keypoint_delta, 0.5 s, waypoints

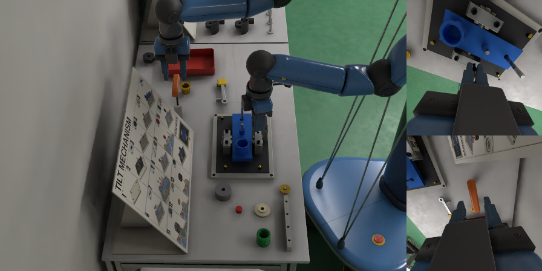R -126 1118 1266, 0 100 0, -100 0 3, 40. L 108 1204 1140, 0 100 0, -22 0 98, 9. Base. Camera 1286, -3 74 68, 100 4 0

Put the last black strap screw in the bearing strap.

R500500500 L502505501502501491498501508 B500500500
